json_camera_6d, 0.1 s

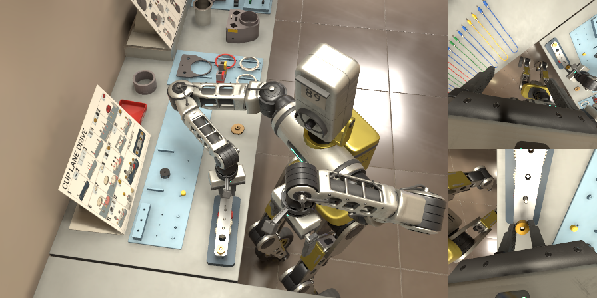R 10 146 1622, 1 59 81, -97 19 -12, 27. L 151 185 1109, 1 59 81, -52 -69 50, 110. Base. Camera 1482, -1 -59 -81
{"right": {"position": [0.010, 0.146, 1.622], "rotation": [0.227, 0.785, -0.576, -0.974, 0.190, -0.125], "gripper": 0.027}, "left": {"position": [0.151, 0.185, 1.109], "rotation": [-0.852, 0.429, -0.301, -0.524, -0.687, 0.504], "gripper": 0.110}, "base": [0.000, 0.000, 0.000]}

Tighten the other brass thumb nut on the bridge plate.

{"right": {"position": [0.009, 0.145, 1.623], "rotation": [-0.154, 0.801, -0.579, -0.988, -0.123, 0.093], "gripper": 0.000}, "left": {"position": [0.151, 0.185, 1.109], "rotation": [-0.852, 0.429, -0.301, -0.524, -0.687, 0.504], "gripper": 0.110}, "base": [0.000, 0.000, 0.000]}
